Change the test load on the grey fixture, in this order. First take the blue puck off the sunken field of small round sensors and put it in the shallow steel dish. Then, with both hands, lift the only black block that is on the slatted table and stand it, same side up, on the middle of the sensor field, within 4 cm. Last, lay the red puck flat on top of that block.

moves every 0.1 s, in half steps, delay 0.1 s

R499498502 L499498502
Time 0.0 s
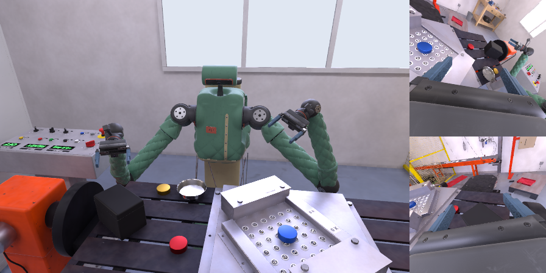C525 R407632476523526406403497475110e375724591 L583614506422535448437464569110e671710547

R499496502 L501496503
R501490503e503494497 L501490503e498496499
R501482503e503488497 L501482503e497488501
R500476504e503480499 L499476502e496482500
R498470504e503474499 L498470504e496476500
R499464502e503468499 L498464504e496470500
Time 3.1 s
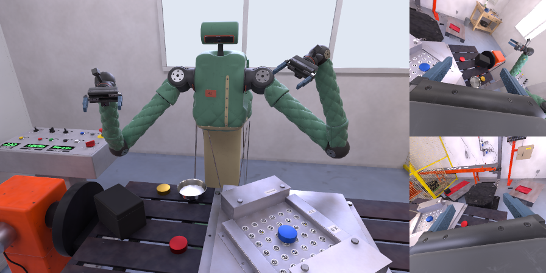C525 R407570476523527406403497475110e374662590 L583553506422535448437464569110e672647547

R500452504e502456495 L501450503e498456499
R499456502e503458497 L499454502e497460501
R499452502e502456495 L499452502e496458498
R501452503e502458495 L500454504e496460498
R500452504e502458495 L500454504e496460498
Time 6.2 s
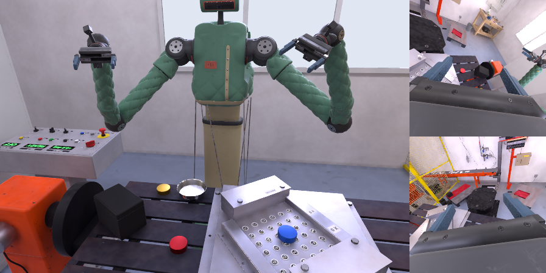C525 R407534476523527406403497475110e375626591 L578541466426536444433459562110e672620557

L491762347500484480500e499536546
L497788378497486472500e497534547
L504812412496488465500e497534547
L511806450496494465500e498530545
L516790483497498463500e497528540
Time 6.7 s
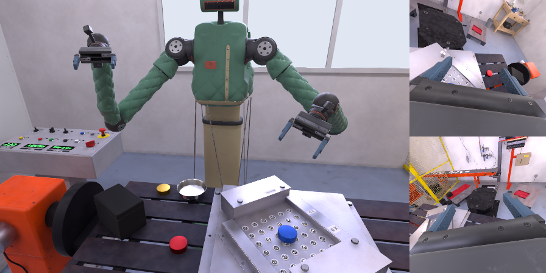C525 R407534476523527406403497475110e375626591 L577612433442550436420476555110e673628570

L518748508495502467500e494522532
L518706523496504470500e495518526
L516660529497504477500e494516519
L511596520498504484500e492512508
L506540511e493506497
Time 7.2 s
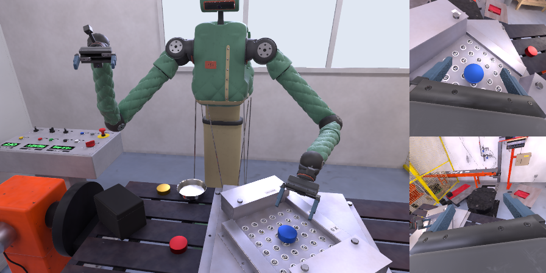C525 R407534476523527406403497475110e375626591 L581665434453560435418497557110e674631577

L502510505e492502492
Le493502490
hold
hold
hold
hold
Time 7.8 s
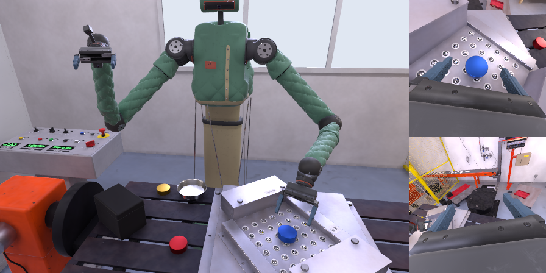C525 R407534476523527406403497475110e375626591 L581670436454562436419500558110e674631578

L500492504
hold
hold
hold
L496510498
L492524494500500500494
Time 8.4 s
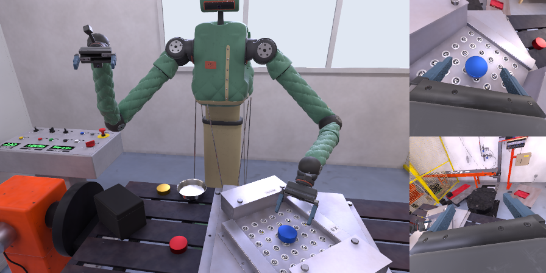C525 R407534476523527406403497475110e375626591 L581670436454562436419500558110e674631578

L483540488
L479548482500500500480
L478546480
L481538478500500500496
L484524482
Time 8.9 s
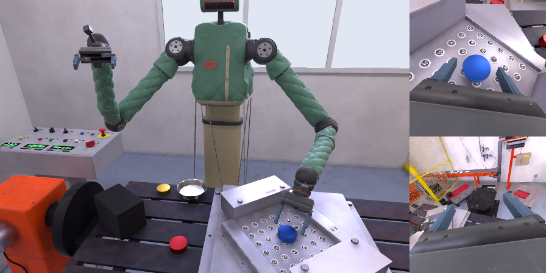C525 R407534476523527407403497475110e375626591 L577681431454562436419500558085e666637575

L490512487
L493504495
hold
hold
L501498503500498500460
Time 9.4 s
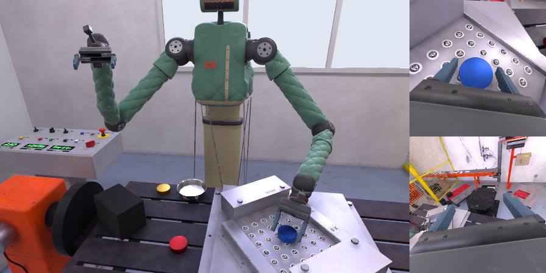C525 R407534476523527406403497475110e375626591 L575684429454562436419500558086e663638573

L501498503500498500460
L501498503500500500460
hold
L499498502500500500460
L499498502500500500490
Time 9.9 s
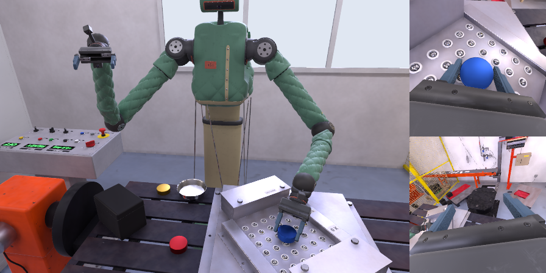C525 R407534476523527406403497475110e375626591 L575684429455562436418500558069e663638573

L501498503500500500490
L501498503500500500490
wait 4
L498480505500502500500
L491458509500506500500
L482426516498510499500
L470408528498514499500
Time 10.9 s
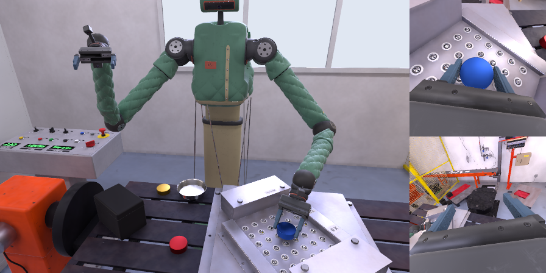C525 R407534476523527407403497475110e375626591 L573677430452562438421500561069e666636573

L455406543499516502500
L440414556499518502500
L426438568500520500500e506486485
L418456575500520500500
L415476578500518500500
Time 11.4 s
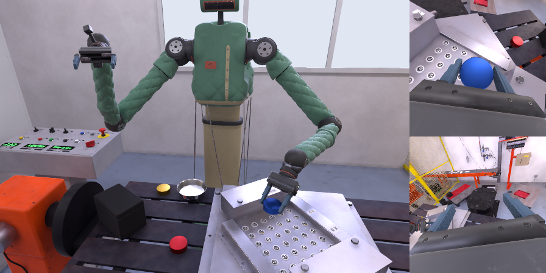C525 R407534476523527406403497475110e375626591 L557659445443562445431501572069e670631571

L412490581501516503500
L413494582501516503500
L413496584500516500500
L413496582500516500500
L414496580500516500500
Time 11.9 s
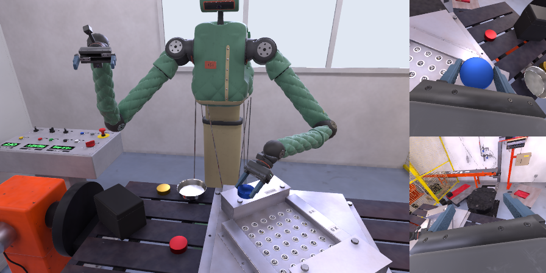C525 R407534476523527406403497475110e375626591 L535658465436562454442500581069e664638574

L413496584500516500500
L416496581500514500500
L415498583499516502500e459528495
L413498582500516500500e456526491
L416498581500516500500
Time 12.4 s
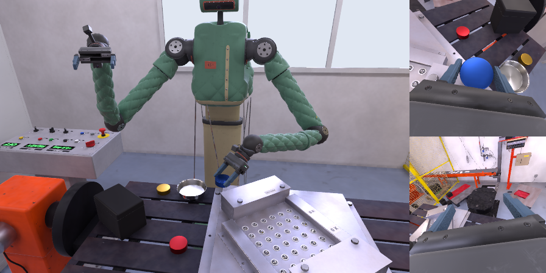C525 R406534476523527406403497475110e375626591 L512659486430562463453500589069e654645575

L416504581500516500500
L417518584500516500500
L421526579502516501500
L426542574501518503500
L433556567499518502500
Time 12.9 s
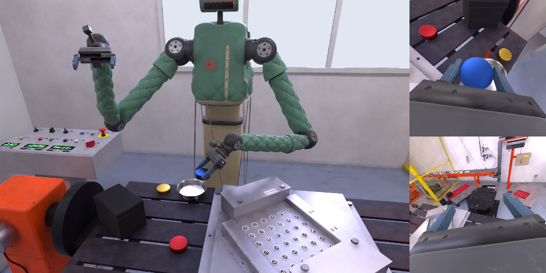C525 R406534476523527406403497475110e375626591 L492663504426562473465500594069e644652577

L443570560500518500500
L457572547500516500500
L473560532500512500500
L485542520500508500500e490502489
L496520509e495498487
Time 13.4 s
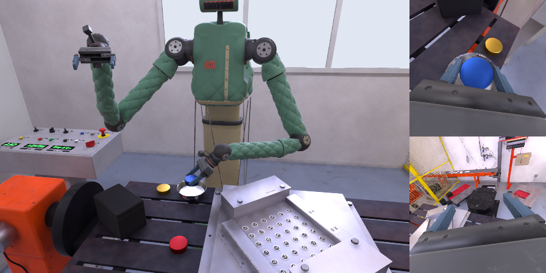C525 R406534476523527406403497475110e375626591 L480681516423562483478500598069e636657579

hold
hold
hold
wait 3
L504498502
hold
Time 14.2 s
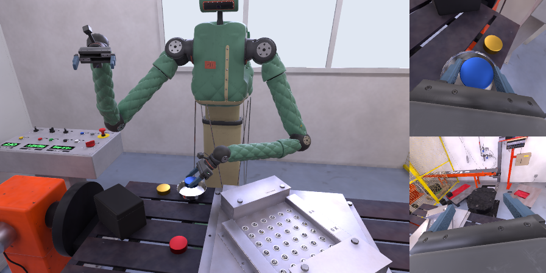C525 R406534476523527406403497475110e375626591 L479683517423562484479500598069e636656578

hold
hold
R500512509500502500496 L507510499
R495534515503502499486 L509524495
R491560525505504498500 L509534495
R486580531506506496490e522550564 L505536498
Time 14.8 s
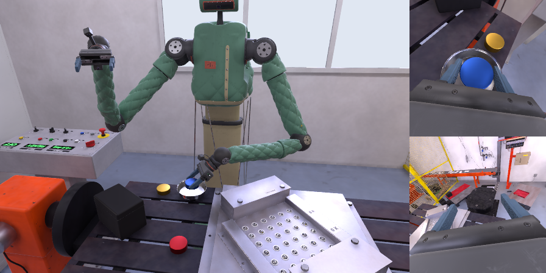C525 R406538478523527407403497476096e375628594 L480685516423562484479500598069e637656578

R484594537509506495500e530558577 L504532500
R481600538509506495489e532556582 L504522502499500502514
R481600538509508495500 L504508502500500500513
R484604537509508495489 L504498502500500500500
R483604538511508496500 L504480502
